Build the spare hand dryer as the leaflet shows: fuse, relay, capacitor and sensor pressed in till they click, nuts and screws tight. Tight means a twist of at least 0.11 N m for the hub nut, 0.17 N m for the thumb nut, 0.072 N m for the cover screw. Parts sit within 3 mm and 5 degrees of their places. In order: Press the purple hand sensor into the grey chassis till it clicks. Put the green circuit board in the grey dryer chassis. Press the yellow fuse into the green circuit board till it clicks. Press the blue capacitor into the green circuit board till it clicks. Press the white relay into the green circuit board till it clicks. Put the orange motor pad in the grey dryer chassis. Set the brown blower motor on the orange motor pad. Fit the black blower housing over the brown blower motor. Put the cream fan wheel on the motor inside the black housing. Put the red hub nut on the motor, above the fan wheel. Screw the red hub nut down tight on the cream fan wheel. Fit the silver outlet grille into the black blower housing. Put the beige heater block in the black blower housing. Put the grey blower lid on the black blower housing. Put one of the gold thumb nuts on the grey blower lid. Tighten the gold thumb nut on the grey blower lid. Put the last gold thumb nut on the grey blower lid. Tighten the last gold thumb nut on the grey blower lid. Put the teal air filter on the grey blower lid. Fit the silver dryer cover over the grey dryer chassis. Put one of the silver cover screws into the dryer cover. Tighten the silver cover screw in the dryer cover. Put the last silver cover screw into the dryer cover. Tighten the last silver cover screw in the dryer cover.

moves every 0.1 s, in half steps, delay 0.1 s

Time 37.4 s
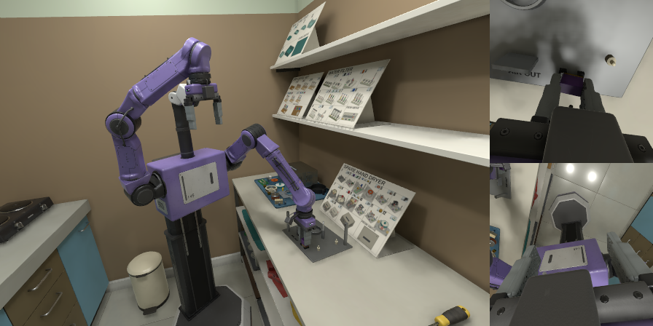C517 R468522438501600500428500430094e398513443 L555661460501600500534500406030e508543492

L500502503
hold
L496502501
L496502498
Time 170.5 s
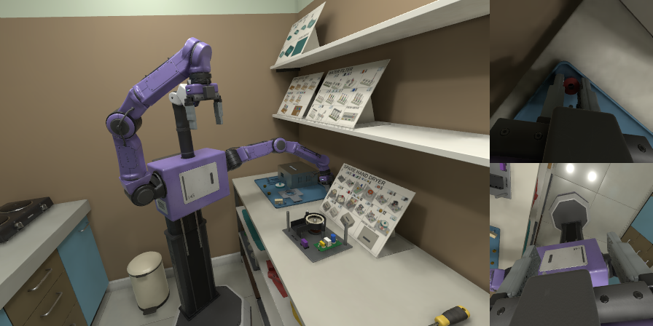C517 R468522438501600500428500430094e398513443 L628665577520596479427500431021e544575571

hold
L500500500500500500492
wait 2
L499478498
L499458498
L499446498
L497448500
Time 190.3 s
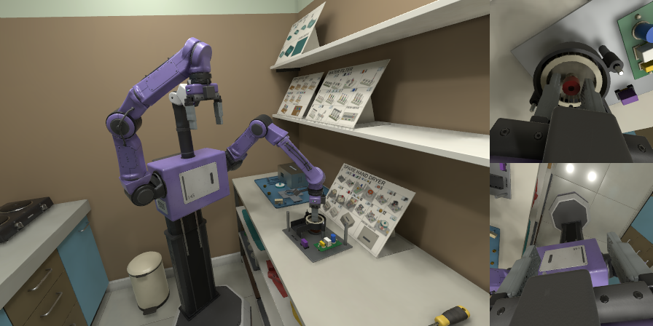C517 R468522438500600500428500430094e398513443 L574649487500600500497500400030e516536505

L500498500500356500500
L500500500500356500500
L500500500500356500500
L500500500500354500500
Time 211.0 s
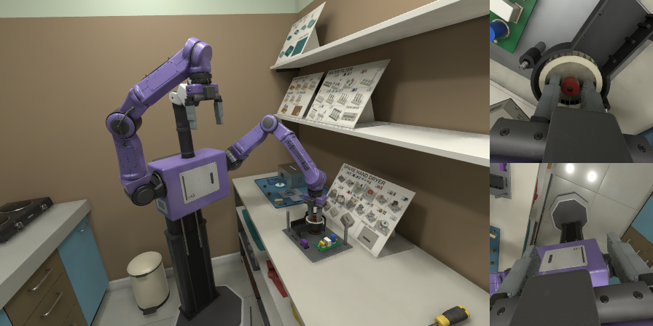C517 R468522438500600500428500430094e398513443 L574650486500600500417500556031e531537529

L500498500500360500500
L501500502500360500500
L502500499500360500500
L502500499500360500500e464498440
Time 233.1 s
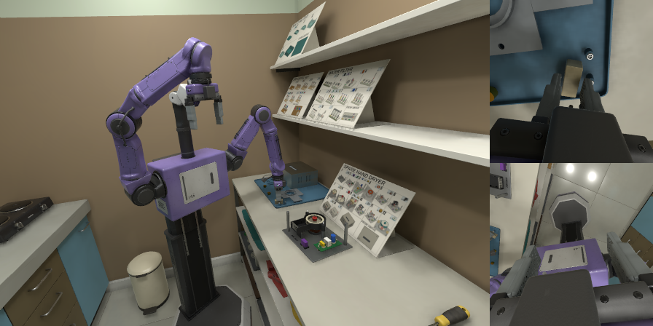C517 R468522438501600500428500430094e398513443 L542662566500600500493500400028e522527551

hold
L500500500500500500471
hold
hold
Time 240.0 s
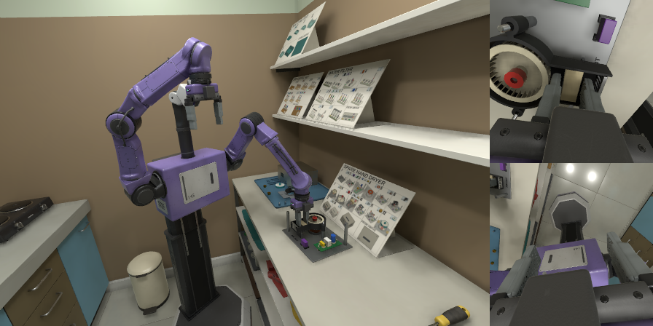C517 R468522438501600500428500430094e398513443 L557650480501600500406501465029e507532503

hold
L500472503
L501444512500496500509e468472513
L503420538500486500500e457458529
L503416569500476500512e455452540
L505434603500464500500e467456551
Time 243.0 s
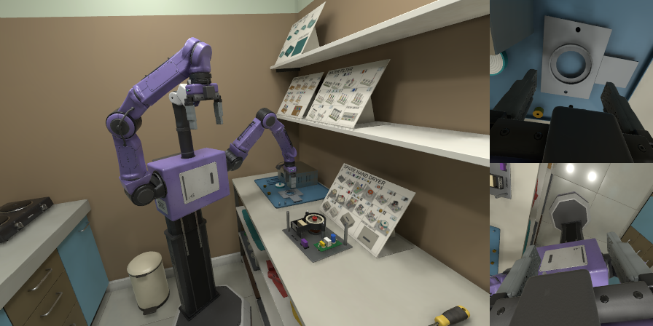C517 R468522438501600500428500430094e398513443 L565649593500600500523500403090e528532551

hold
L500522500
L500544500
L500566500
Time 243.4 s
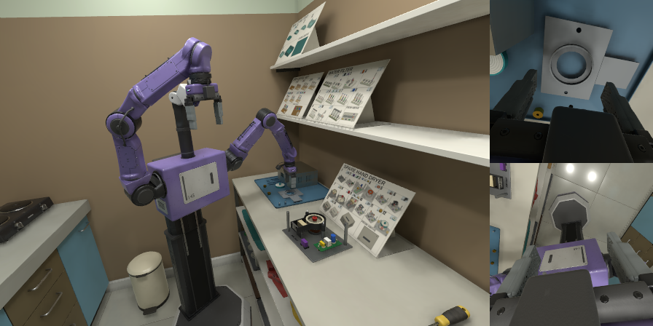C517 R468522438501600500428500430094e398513443 L565652593500600500523500403090e529533552

L500574500
L501568502
L500554500
L500534500
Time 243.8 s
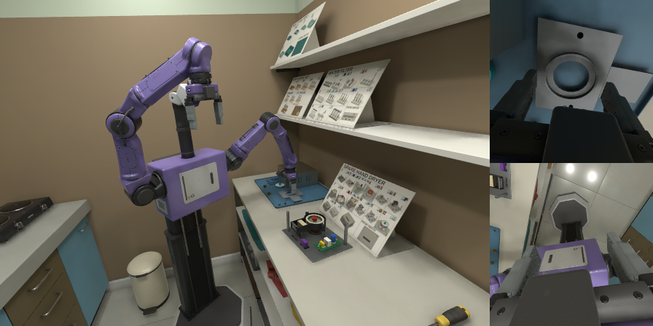C517 R468522438501600500428500430094e398513443 L566662593500600500523500403090e533539556

hold
L500506500
L500502500500500500460
L500500500500500500460
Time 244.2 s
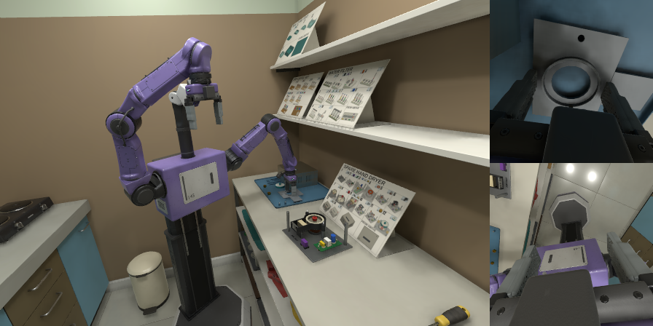C517 R468522438501600500428500430094e398513443 L566664593500600500523500403078e534540557

L500500500500500500460
L500500500500500500490
L499500498500500500490
L499500498500500500490
hold
L500500500
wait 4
L500486500
L500472500
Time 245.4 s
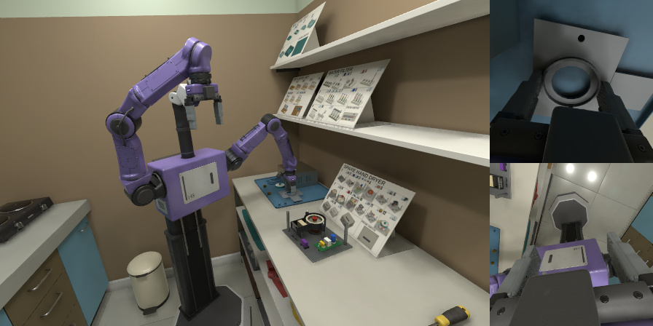C517 R468522438501600500428500430094e398513443 L566664593500600500523500403078e534540557

L500464500
L498464501
L497474500
hold
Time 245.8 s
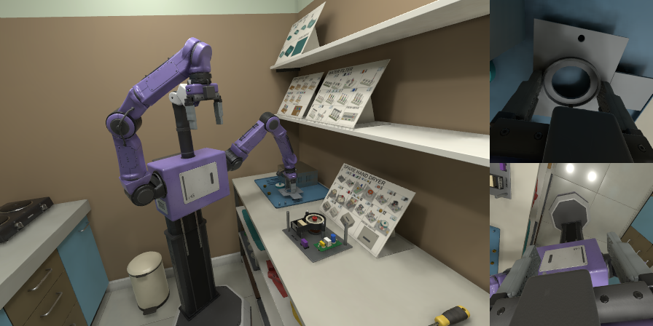C517 R468522438501600500428500430094e398513443 L566659593500600500523500403078e532537555

hold
hold
hold
hold
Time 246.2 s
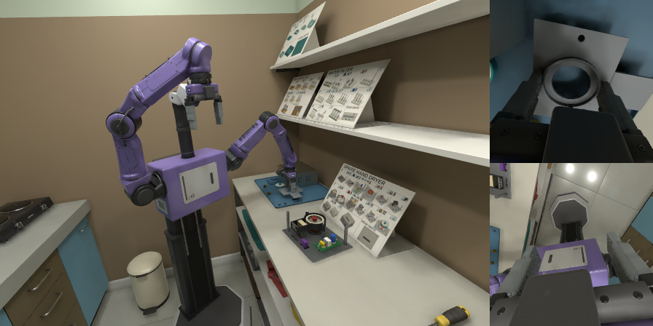C517 R468522438500600500428500430094e398513443 L566658593500600500523500403078e531537555

L502484479500508500500
L503470456500518500500
L507460421500530500500
L507458397500540500500
L508460378500546500500e467464427
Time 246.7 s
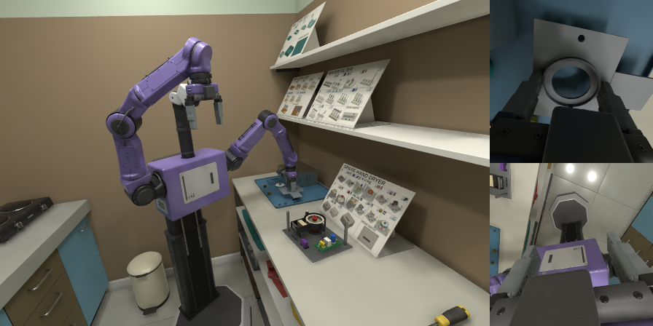C517 R468522438500600500428500430094e398513443 L566655586500600500514500401078e528532549

L508462371500550500500e466468426
L510466370498550501500
L510466370498550501500
L510466370498550501500
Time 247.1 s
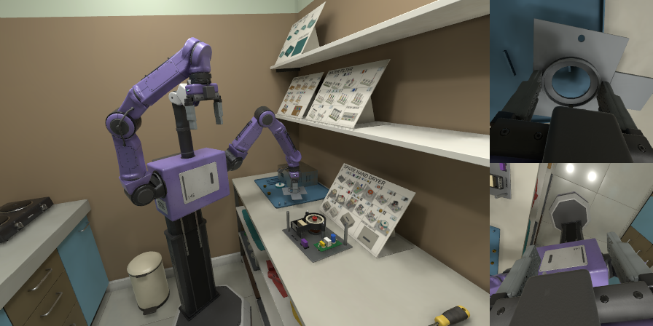C517 R468522438500600500428500430094e398513443 L568649567500600501488501401078e523527538

L508466368498552501500
L508466368500552500500
L508466368500552500500
L508466368500550500500
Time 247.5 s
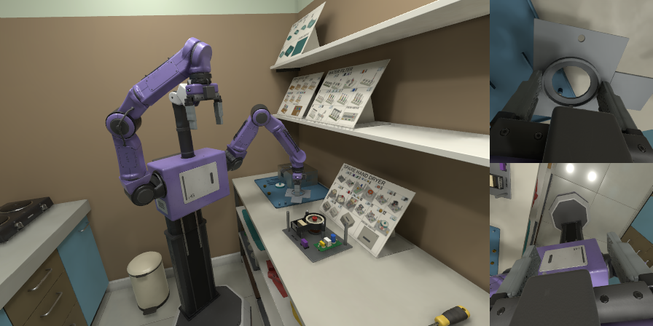C517 R468522438500600500428500430094e398513443 L569644547500600501462501408078e517524529

L510466370498550501500
L510466370498550501500e467498455
L510466370498552501500
L511470369500552500500
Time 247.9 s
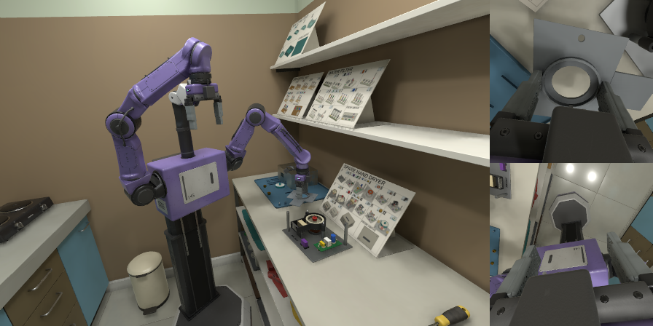C517 R468522438500600500428500430094e398513443 L571638527500600501438501421078e511524521

L510474367500552500500
L508482368499550498500
L510492370497550500500
L509508375498548501500
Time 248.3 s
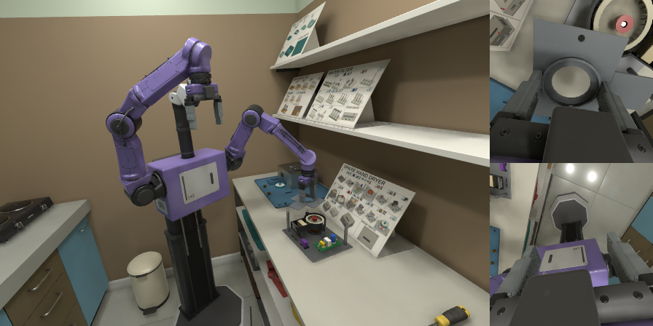C517 R468522438501600500428500430094e398513443 L572635507500600501419501441078e509525515

L508520385498544501500
L506530409500536500500
L505532435499526498500
L503524463
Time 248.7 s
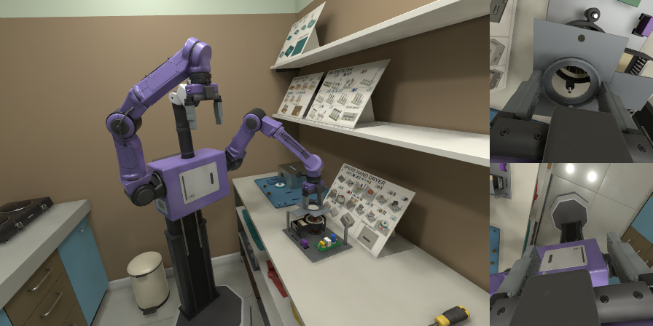C517 R468522438501600500428500430094e398513443 L574638490500600501408500461078e512530510

hold
hold
L499500498
hold
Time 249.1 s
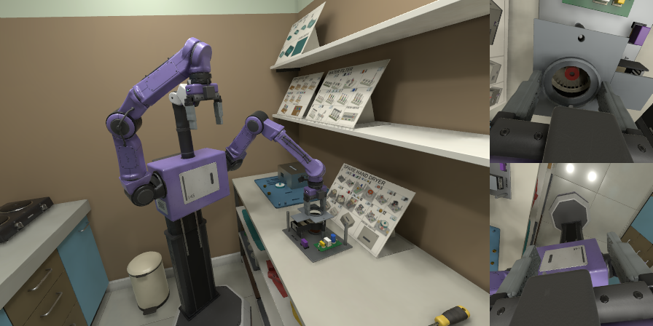C517 R468522438501600500428500430094e398513443 L574640486501600500406501465078e513531509

hold
L500510500
L500520500
L500530500
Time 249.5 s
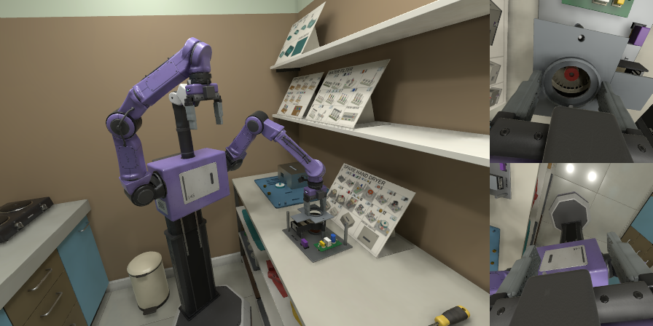C517 R468522438501600500428500430094e398513443 L574641486501600500406501465078e514532509

L500532500
L500530500e512516489
L500526500e510514490
L500518500e506510491
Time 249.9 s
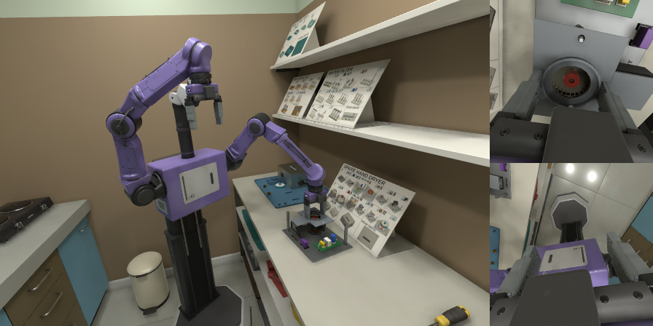C517 R468522438501600500428500430094e398513443 L574646486501600500406501465078e516534508

hold
hold
L498510501500500503500
hold
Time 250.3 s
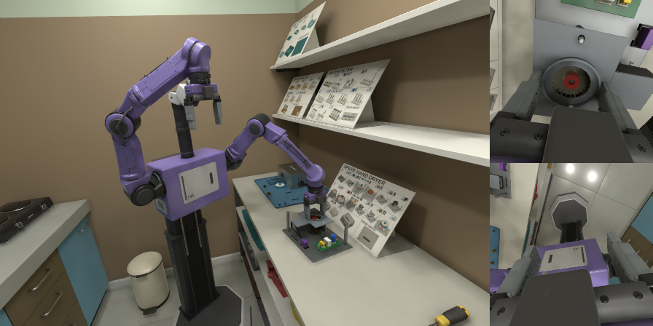C517 R468522438501600500428500430094e398513443 L574646486501600500406501465078e516534507

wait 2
L498504501
L498502501
L500504500
L500508500
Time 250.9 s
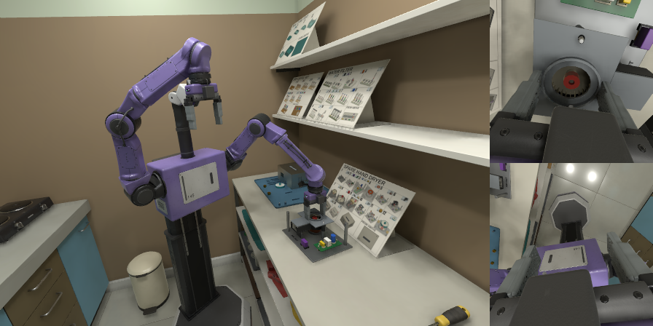C517 R468522438501600500428500430094e398513443 L574646486500600500406500465078e516534508

L500510500
hold
hold
hold
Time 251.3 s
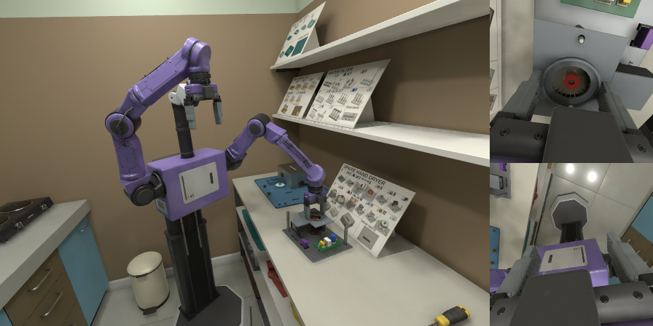C517 R468522438501600500428500430094e398513443 L574646486501600500406501465078e516534507

L498504501
L498498501
L498496501
hold
hold
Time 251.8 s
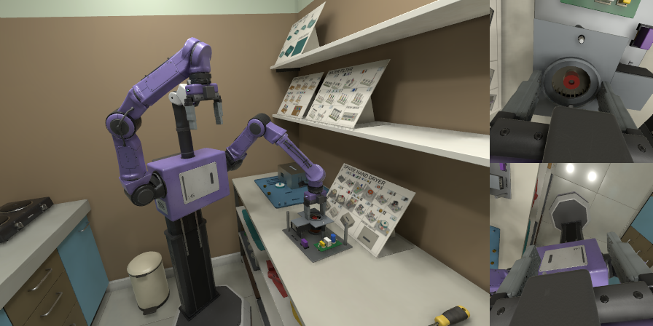C517 R468522438500600500428500430094e398513443 L574646486500600500406500465078e516534508

L500496500
hold
hold
L500504500
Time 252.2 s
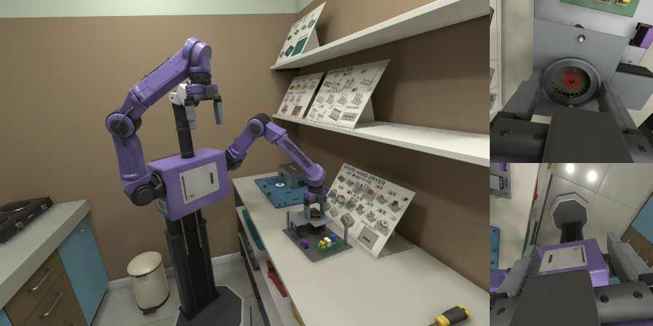C517 R468522438501600500428500430094e398513443 L574645486500600500406500465078e516534508

L500506500
L498510501
L500510500
hold
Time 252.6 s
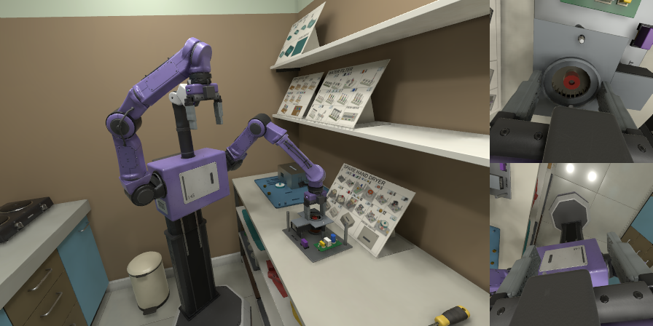C517 R468522438501600500428500430094e398513443 L574647486500600500406500465078e516535508

L500504500
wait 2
L500502500500500500514
L500502500500500500512
hold
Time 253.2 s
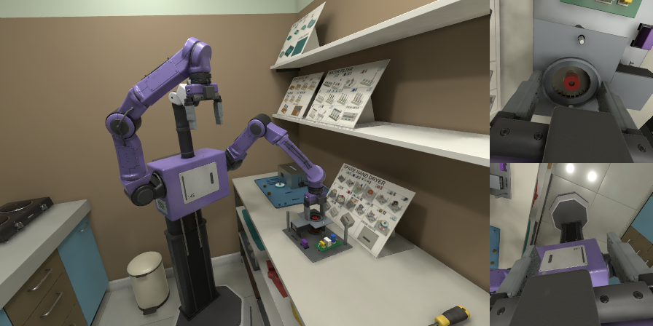C517 R468522438501600500428500430094e398513443 L574647486500600500406500465091e516535507

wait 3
L498480504500498500500
L495462511500496500494
L489452530500490500500
L480456551500482500490
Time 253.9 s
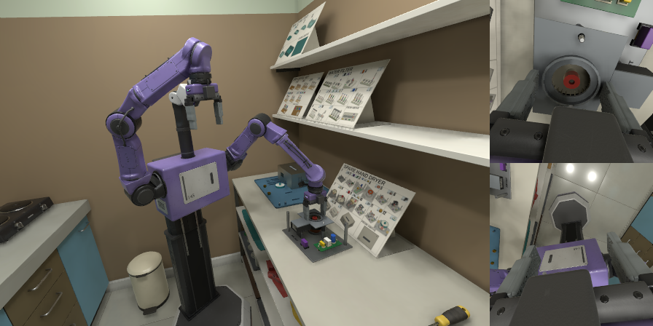C517 R468522438500600500428500430094e398513443 L574643488500600500407500463084e515532509

L467472581500470500500
L458488606500460500490e467460533
L451502624500454500500e470464537
L450508632500452500490e475468538
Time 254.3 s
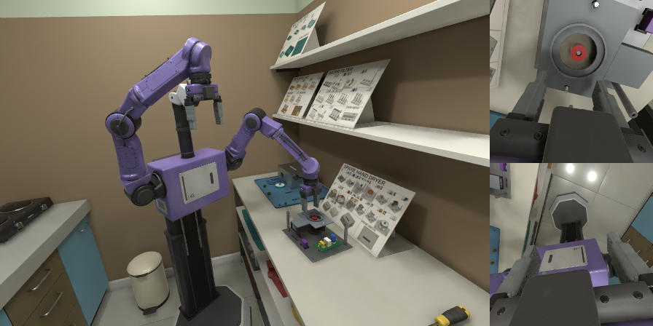C517 R468522438501600500428500430094e398513443 L569640499500600500413500450064e510526514

L447512635500450500500
L447512635501450502489
L445514636501450502500
L445514636501450502492
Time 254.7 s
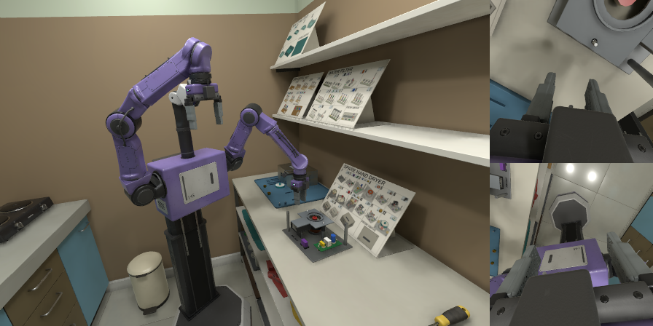C517 R468522438500600500428500430094e398513443 L561641520500600500430500429043e507521522

L445516636501450502500
L445516636501450502500
L445516636503450500500
L445516636503450500500
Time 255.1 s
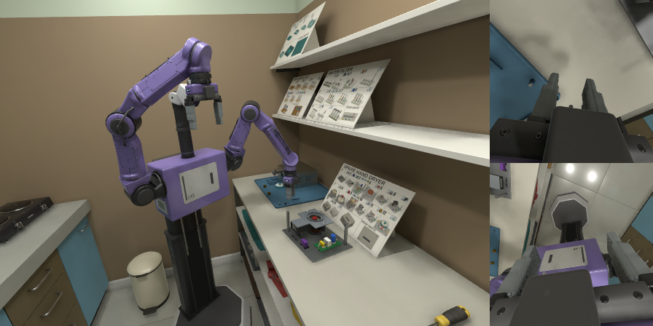C517 R468522438501600500428500430094e398513443 L553644541500600499451499413035e508519531

L447514635502450499500e511496556
L447514635502450499500
L447514635501450502500e518504556
L445516636501450502500e528512546
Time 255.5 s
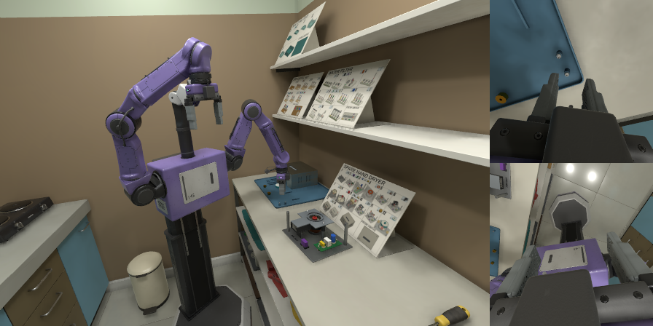C517 R468522438501600500428500430094e398513443 L545646561500600499476499403035e509518541

L446516637501450502500e537520535
L446514637503450500500e547528528
L450514632503452500500e555534525
L454512624503456500500e553536529
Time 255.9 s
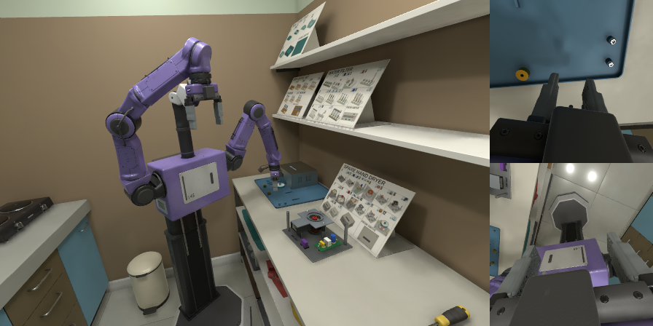C517 R468522438501600500428500430094e398513443 L535649584500600499505499400035e515522546

L462510601503464500500e542530531
L473506576503474500500
L484502546503484500500
hold
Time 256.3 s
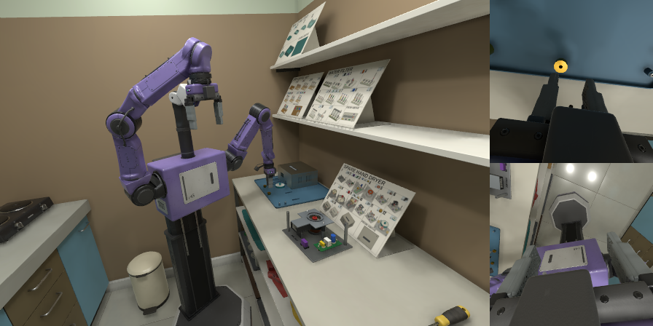C517 R468522438501600500428500430094e398513443 L531650597500600499521499402035e521526551

hold
hold
hold
hold
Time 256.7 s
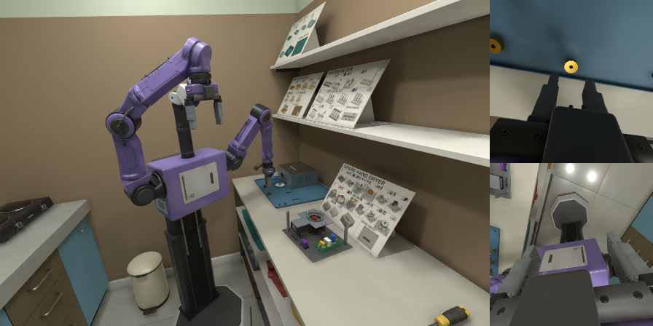C517 R468522438501600500428500430094e398513443 L530650598500600500523500403035e521526552

L501522502e514514512
L501546502e527526527
L501566502e534538544
L503574500e537542547
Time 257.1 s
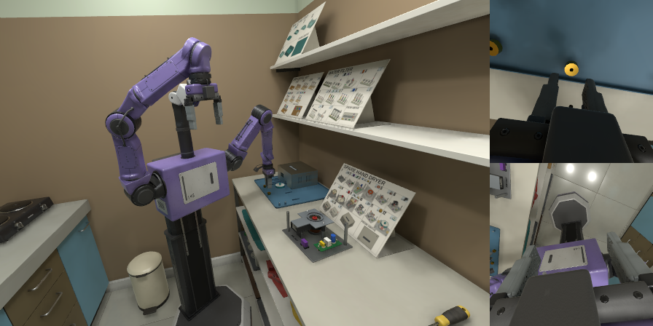C517 R468522438501600500428500430094e398513443 L530655599500600500523500403035e524529555

L501566502e532542541
L500554500e526534533
L497534500e515522521
Le507510513
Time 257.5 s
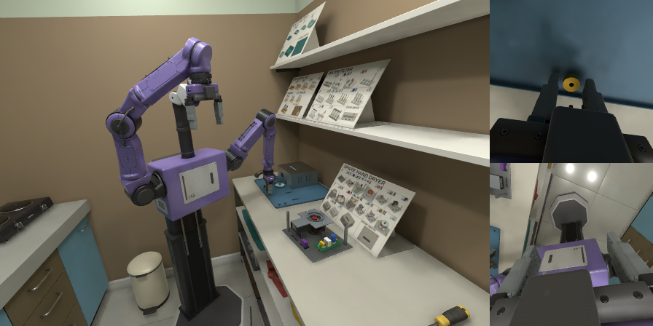C517 R468522438501600500428500430094e398513443 L530664599499600500523500403035e528535560

hold
L500500500499500498494
hold
L500500500500500500494
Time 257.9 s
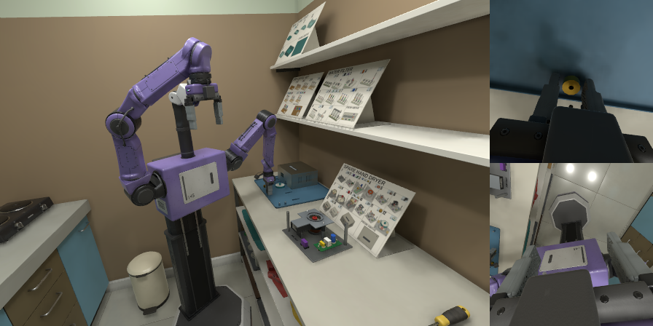C517 R468522438501600500428500430094e398513443 L530665599500600500523500403029e528535561

L500500500500500500494
L500500500500500500494
L500500500500500500494
hold
L500500500500500500494
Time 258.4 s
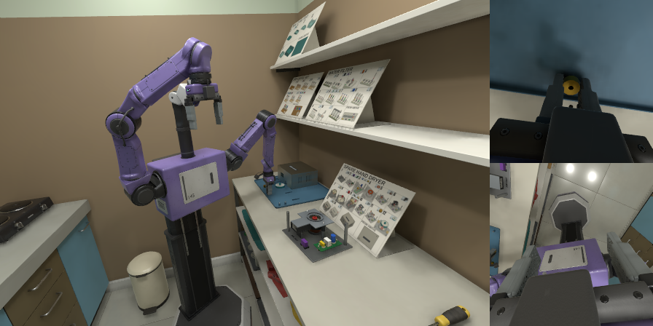C517 R468522438501600500428500430094e398513443 L530665599500600500523500403023e528535561

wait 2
L500486500
L500472500
L500462500
L499464498
L499476498
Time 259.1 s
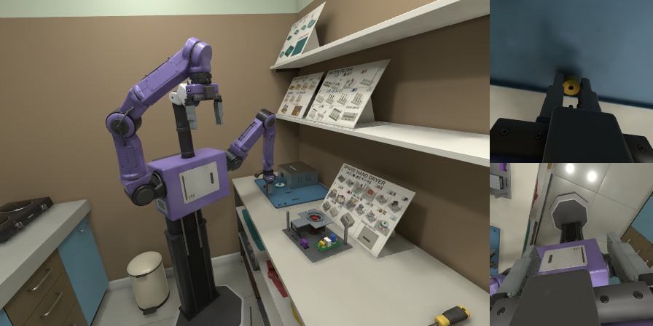C517 R468522438500600500428500430094e398513443 L530661599500600500523500403023e527533558

hold
hold
hold
hold
